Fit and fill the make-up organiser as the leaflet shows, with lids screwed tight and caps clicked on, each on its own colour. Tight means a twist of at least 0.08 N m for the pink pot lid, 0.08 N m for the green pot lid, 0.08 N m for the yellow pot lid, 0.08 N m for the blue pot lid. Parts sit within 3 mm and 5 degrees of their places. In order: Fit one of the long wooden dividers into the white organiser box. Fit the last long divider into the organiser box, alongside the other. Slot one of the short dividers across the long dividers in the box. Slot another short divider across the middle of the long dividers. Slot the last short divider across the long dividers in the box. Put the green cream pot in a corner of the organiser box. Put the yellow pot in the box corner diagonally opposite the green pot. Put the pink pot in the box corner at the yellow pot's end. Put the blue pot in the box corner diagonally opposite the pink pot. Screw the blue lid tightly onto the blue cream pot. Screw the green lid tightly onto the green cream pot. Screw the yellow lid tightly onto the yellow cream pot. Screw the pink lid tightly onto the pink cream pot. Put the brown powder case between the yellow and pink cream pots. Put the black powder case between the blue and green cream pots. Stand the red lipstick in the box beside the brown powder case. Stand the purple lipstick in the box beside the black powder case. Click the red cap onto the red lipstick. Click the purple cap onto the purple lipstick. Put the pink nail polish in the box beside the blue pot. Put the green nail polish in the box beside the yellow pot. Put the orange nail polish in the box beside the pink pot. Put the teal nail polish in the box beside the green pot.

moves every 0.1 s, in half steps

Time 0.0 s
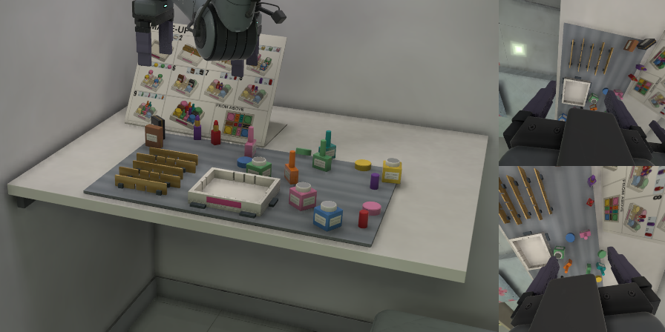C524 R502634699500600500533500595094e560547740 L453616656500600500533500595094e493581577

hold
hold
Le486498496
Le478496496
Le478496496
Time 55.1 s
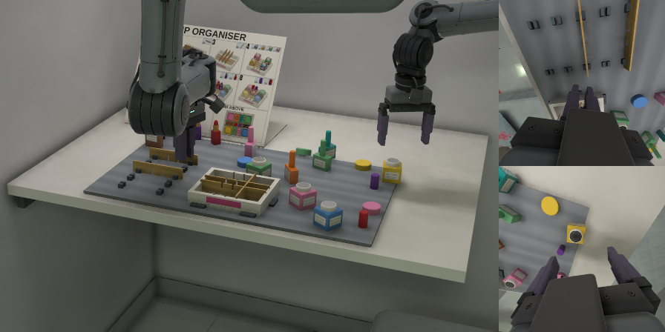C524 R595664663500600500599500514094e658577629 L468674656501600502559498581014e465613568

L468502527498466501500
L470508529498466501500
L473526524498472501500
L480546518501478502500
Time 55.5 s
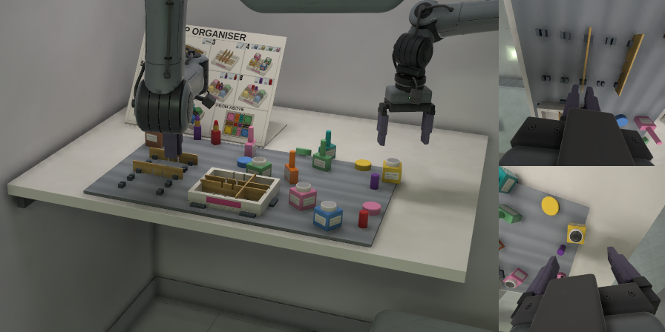C524 R594664663500600500599500514094e658577629 L462675661501600500540499592014e467615576

L492554508501488502500
L501548502
L499534498500500500500
L499522498
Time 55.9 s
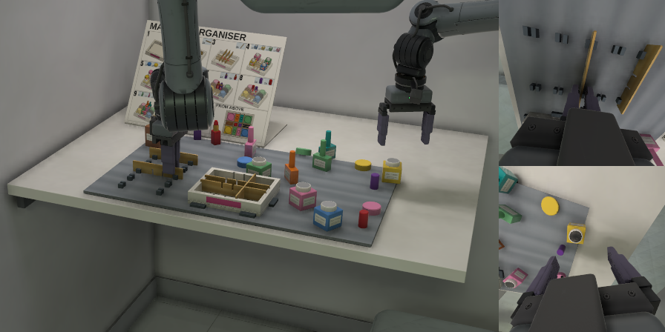C524 R595664663500600500599500514094e658577629 L460686663500600500533500595014e476615580

hold
L500506500
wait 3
L500504500
L498502501
L498500501
hold
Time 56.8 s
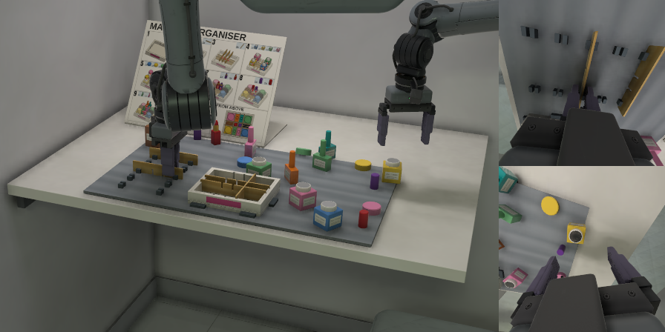C524 R595664662500600500599500514094e658577629 L460687663501600500532500595014e477615580

L498498501
hold
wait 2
L502500499500500500486
hold
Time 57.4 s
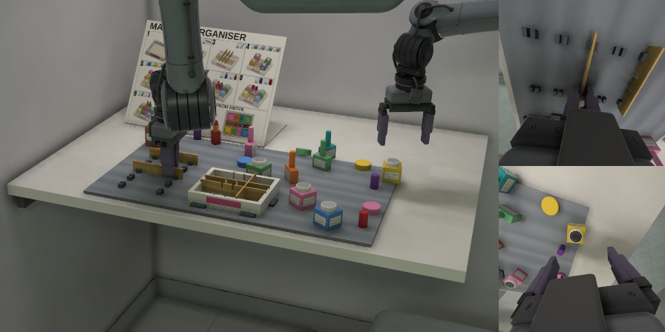C524 R595664663500600500599500514094e658577629 L459687663501600500532500595014e477615580

hold
hold
hold
hold
hold
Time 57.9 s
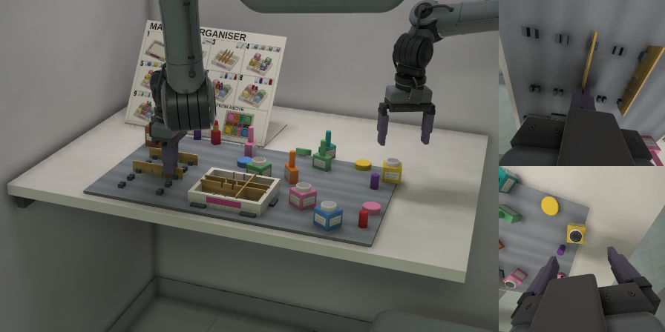C524 R595664663500600500599500514094e658577629 L460687663501600500532500595002e477615580

hold
L498494501
L498486501
L500476500
L502466499498502501500
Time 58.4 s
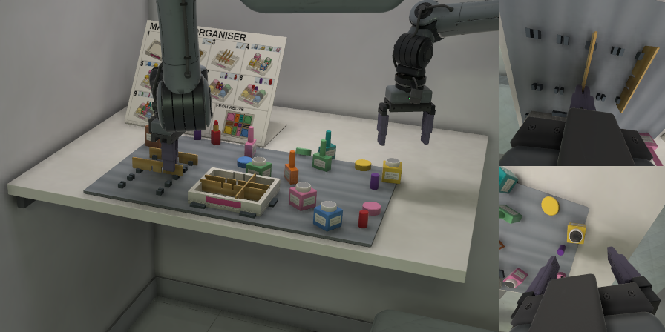C524 R595664663500600500599500514094e658577629 L460684663500600500532500595002e474615579

L502454499
L504446499500506500500
L516450492500516500500
L526460483499526498500
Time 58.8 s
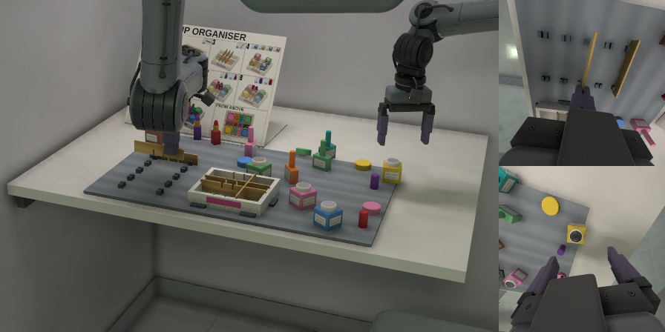C524 R594664663500600500599500514094e658577629 L461673662500600500538500592002e462615576

L531476477499532498500
L531490475500534500500
L528500474500536500500
L526500474500536500500
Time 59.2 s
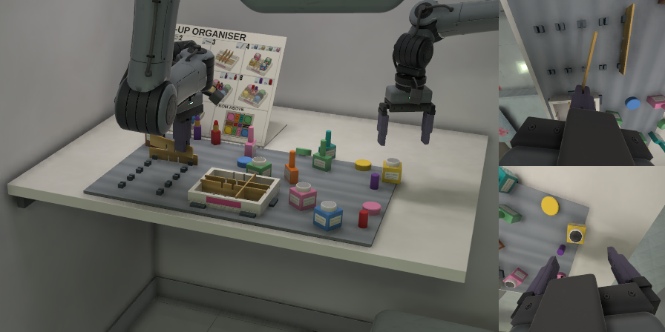C524 R595664662500600500599500514094e658577629 L467670657500600500558500582002e459613571

L526500474500536500500
L526502474500536500500
L526502474499534498500
L528500474499536498500
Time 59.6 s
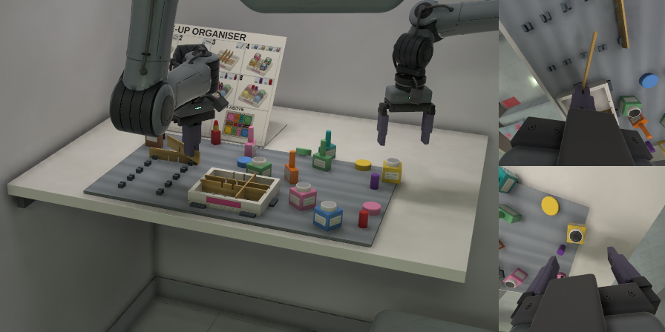C524 R595664662500600500599500514094e658577629 L473670652500600500578500563002e458612565

L528500474500536500500
L526498474500536500500
L526498474500536500500
L526500474500534500500
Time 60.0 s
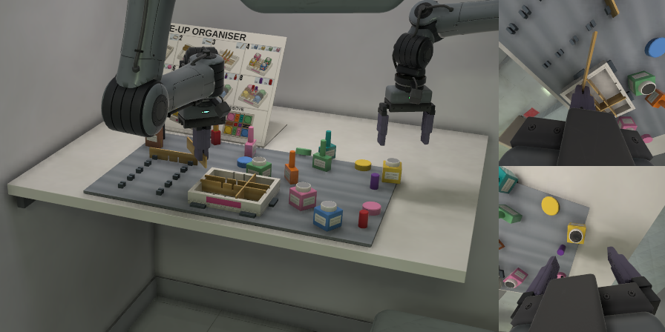C524 R594664663500600500599500514094e658577629 L479670646500600500592500539002e455610561

L526502474500534500500
L526500474499536498500
L526500474499536498500
L528500474500536500500
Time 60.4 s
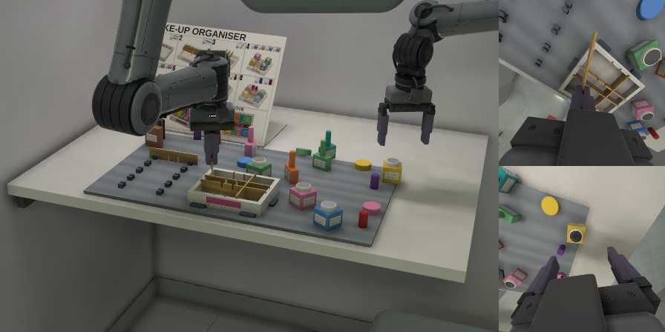C524 R595664662500600500599500514094e658577629 L485670640500600500599500513002e452608558

L528500474500536500500
L526500474500534500500
L526500474500534500500
L523500477500532500500
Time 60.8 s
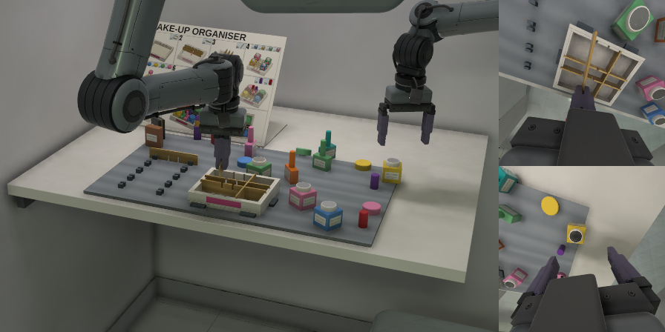C524 R595664662500600500599500514094e658577629 L491670634500600500598500482002e446606557

L520506482499526498500
L517516485499520498500
L510524491500512500500
L503526497
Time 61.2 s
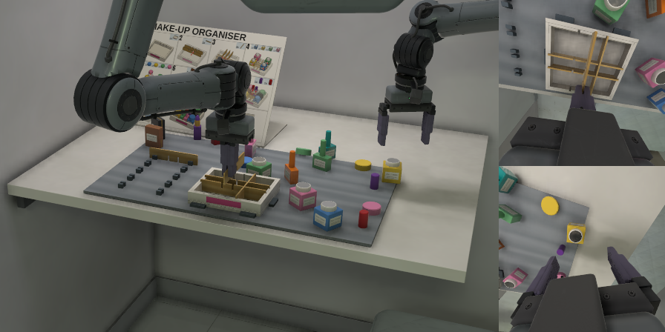C524 R595664662500600500599500514094e658577629 L495673631500600500595500467002e445606557

L500522500
L502514499
L500506500
hold
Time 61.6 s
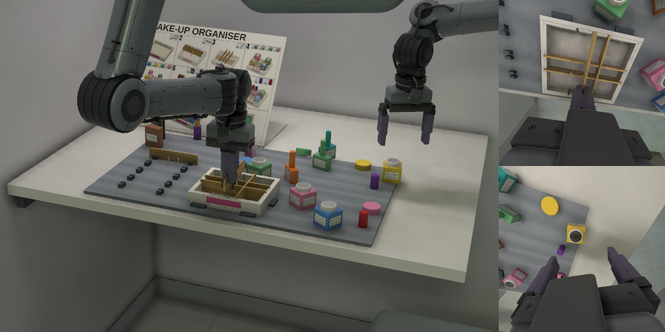C524 R595664662500600500599500514094e658577629 L495677631500600500594500467002e447606556

hold
L500500500
hold
L500502500
L501502502
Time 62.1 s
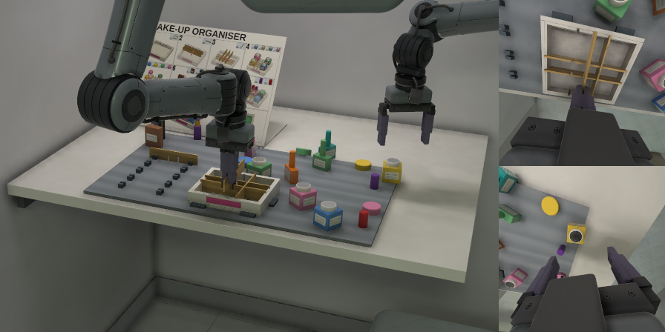C524 R595664663500600500599500514094e658577629 L495677631500600500595500467002e447606556

L501502504
L501504504
L501506502
L502506501
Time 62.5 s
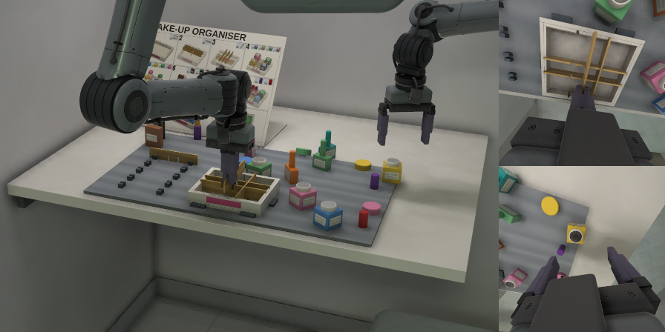C524 R595664662500600500599500514094e658577629 L495678632500600500595500467002e448607557

L502508501
L500508500
L498506501
L500504500
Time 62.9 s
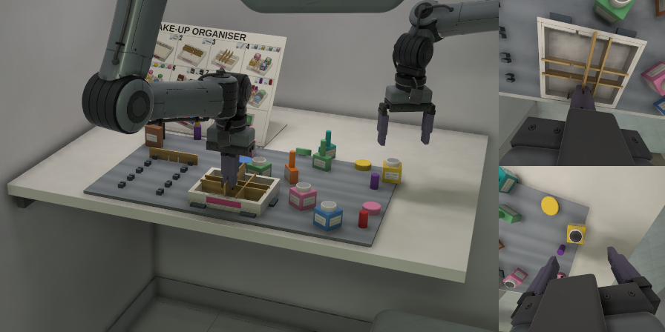C524 R595664662500600500599500514094e658577629 L495679632500600500594500467002e449607557

L500504500
hold
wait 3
L499502498
L501502498
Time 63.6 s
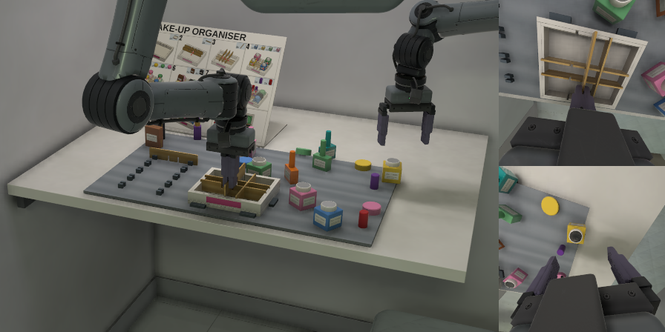C524 R595664663500600500599500514094e658577629 L495680632500600500595500467002e449607557

hold
hold
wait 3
L499500498
hold
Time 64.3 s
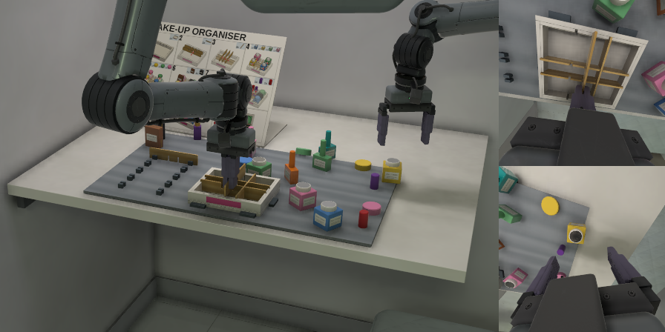C524 R595664662500600500599500514094e658577629 L495680631500600500595500467002e449607557

hold
hold
hold
hold
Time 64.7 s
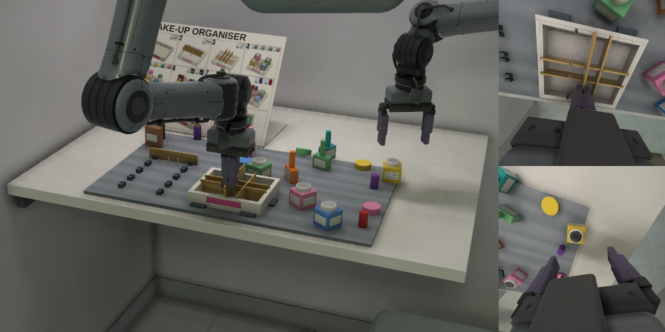C524 R595664663500600500599500514094e658577629 L495680631500600500595500467002e449607557

L500502500
L500504500
L500506500
L500508500
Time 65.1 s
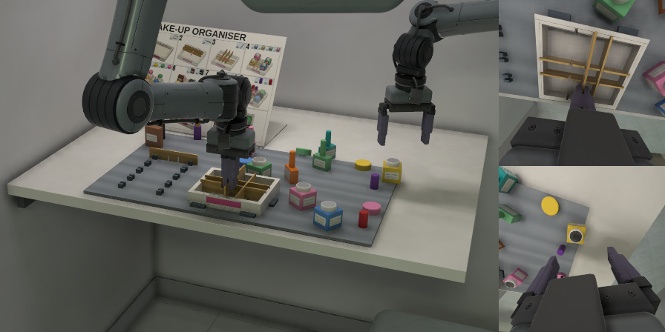C524 R595664663500600500599500514094e658577629 L495681631500600500595500467002e449607556

L500510500
L500510500
L500510500
L500510500
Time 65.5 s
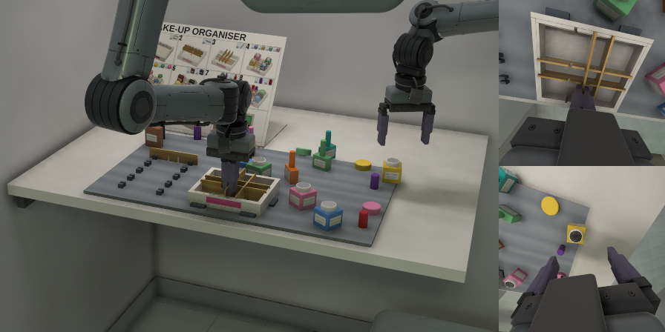C524 R595664663500600500599500514094e658577629 L495683631500600500595500467002e450607556

L500510500
L500510500
L500508500
L500506500
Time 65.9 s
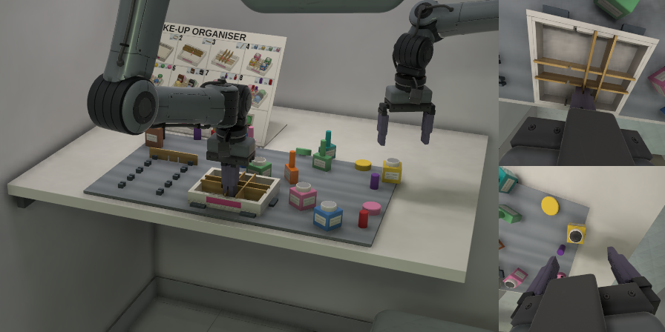C524 R595664662500600500599500514094e658577629 L495685631500600500595500467002e451607556

L500506500
L500500500
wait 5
L500500500500500500515
L500500500500502500512
hold
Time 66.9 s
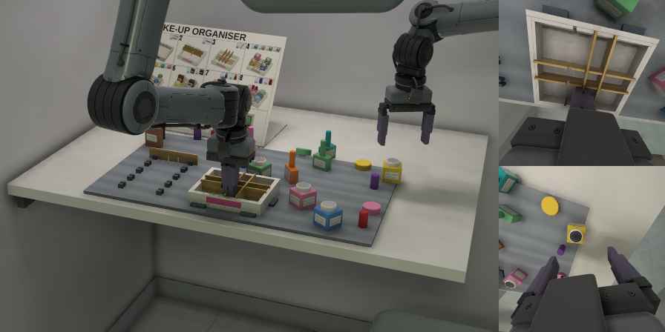C524 R595664663500600500599500514094e658577629 L495685631500600500594500467002e451607556

L500500500500500500500
hold
hold
hold
hold
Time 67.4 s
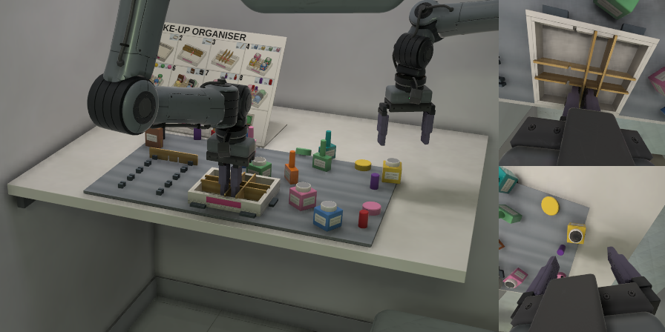C524 R595664663500600500599500514094e658577629 L495685631500600500594500467014e451607556

L500492500
L500482500
L500468500
L499456502500496500500
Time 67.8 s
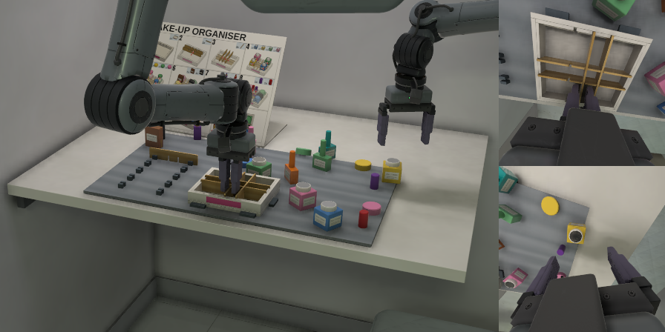C524 R595664662500600500599500514094e658577629 L496681631500600500594500467014e449607556

L487456512500486500500
L477464523500474500500
L476480533500466500500
L476494542500464500500
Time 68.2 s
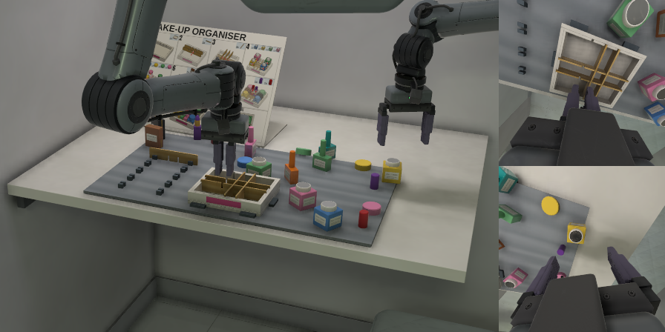C524 R594664662500600500599500514094e658577629 L491674636500600500599500484014e450607557

L476500544500464500500
L478500543500464500500
L479500545500464500500
L479500545500464500500
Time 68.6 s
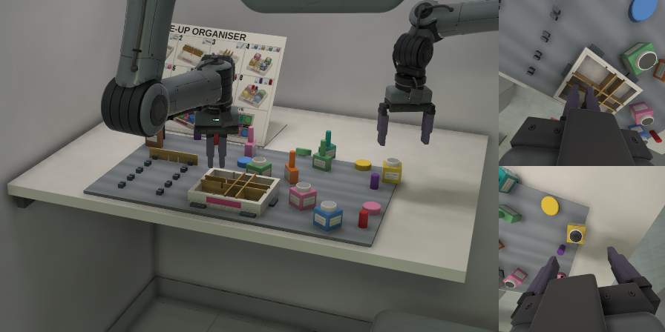C524 R595664662500600500599500514094e658577629 L487674645500600500599500511014e456610562

L479500545501464502500
L479502545501464502500
L477500545500464500500
L478500543500464500500
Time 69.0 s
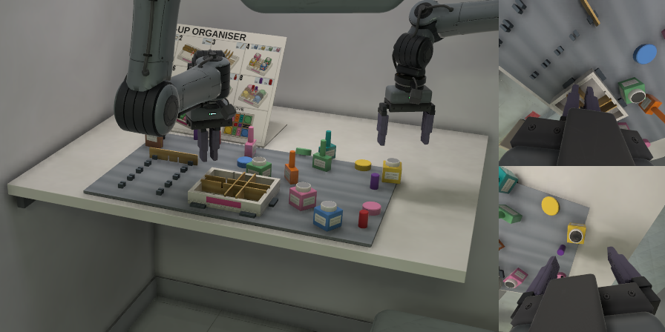C524 R595664663500600500599500514094e658577629 L482674655500600500592500538014e460613569

L476500544500464500500
L477500545500464500500
L479502545500464500500
L479502545500464500500
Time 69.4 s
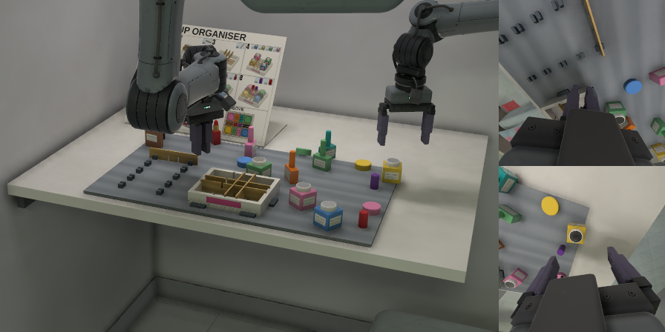C524 R595664663500600500599500514094e658577629 L477674665500600500578500562014e463615578

L478500543501466502500
L478500543501466502500
L479500545500464500500
L479500545500464500500
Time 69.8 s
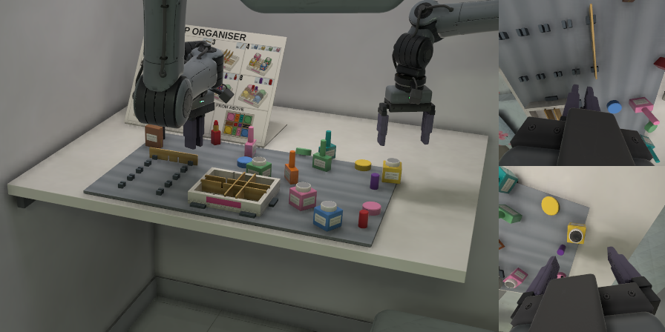C524 R594664662500600500599500514094e658577629 L472674674500600500559500581014e465616588

L479502545500464500500
L480506542502466499500
L484524533502474501500
L489544521501482502500
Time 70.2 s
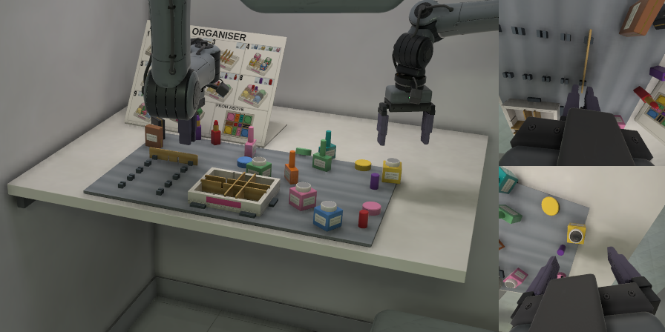C524 R594664663500600500599500514094e658577629 L468677683500600500537500593014e469615597

L494548510500490500500
L499542502
L499530498
L499518498
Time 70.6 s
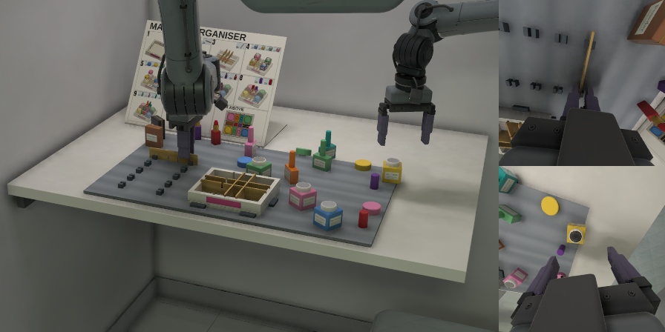C524 R595664663500600500599500514094e658577629 L467685685500600500533500594014e475615600

L500508500
hold
hold
hold
L498500499
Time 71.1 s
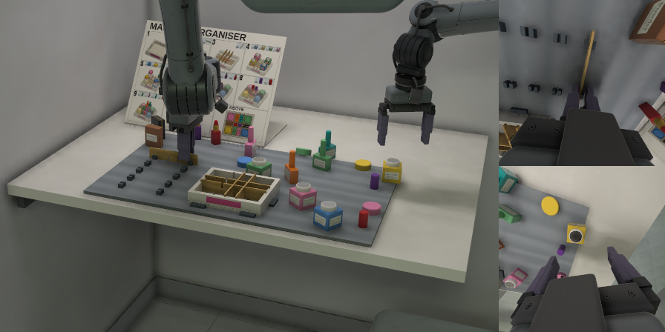C524 R595664663500600500599500514094e658577629 L467687685500600500533500594014e476615600

L499502498
L499502498
L499502498
L499502498
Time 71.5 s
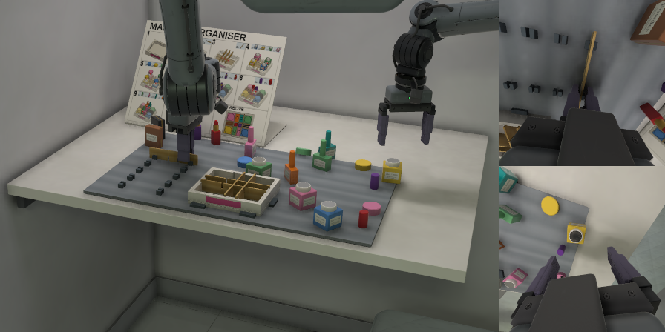C524 R595664663500600500599500514094e658577629 L467687684500600500533500594014e476615599

hold
hold
hold
L500500500500500500486
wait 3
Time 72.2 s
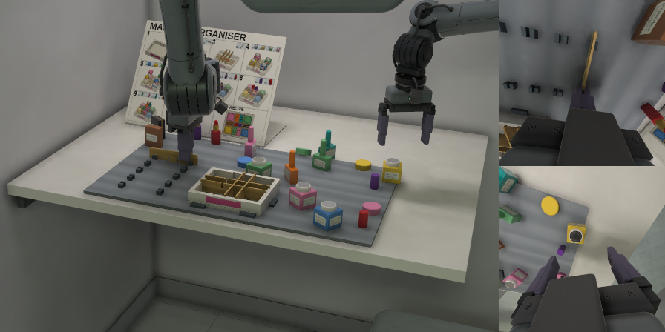C524 R595664663500600500599500514094e658577629 L467687684500600500533500594002e476615599

hold
hold
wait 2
L500494500
L500486500
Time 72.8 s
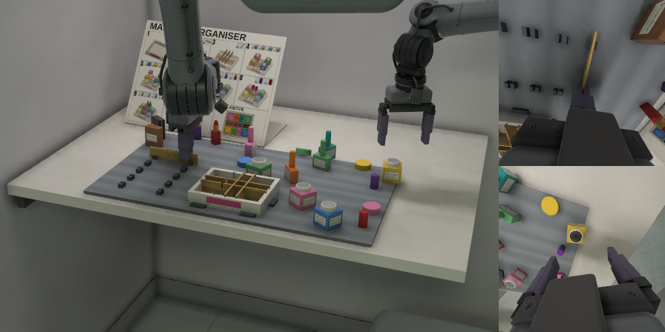C524 R595664663500600500599500514094e658577629 L467686684500600500533500594002e476615599

L500476500
L500466500
L502454499
L505446497498504501500
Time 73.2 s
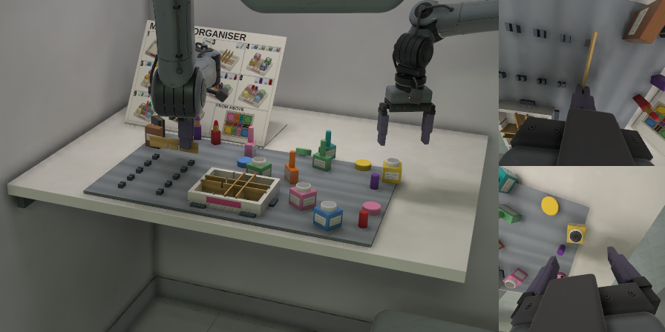C524 R595664663500600500599500514094e658577629 L468678684500600501533500594002e471615598

L513448486498514501500
L521458476500526500500
L524476465499532498500
L520492459499534498500
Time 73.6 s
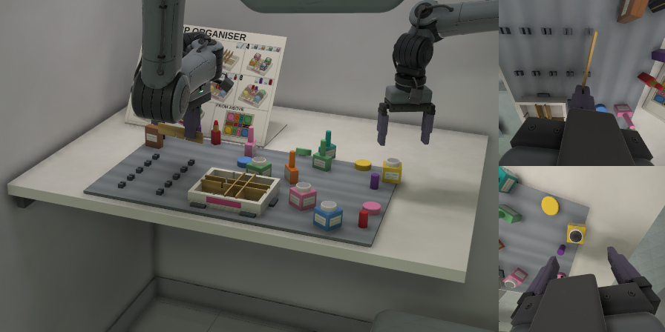C524 R595664662500600500599500514094e658577629 L472670678500600500551500586002e463615593

L516500459500536500500
L516502459500536500500
L516500460500536500500
L516500460500536500500
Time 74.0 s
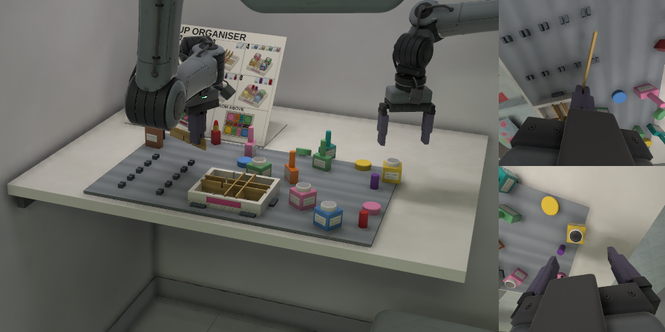C524 R595664662500600500599500514094e658577629 L475670669500600500573500568002e461615583

L516500459498536501500
L516500459498536501500
L516498459500536500500
L516498459499534498500
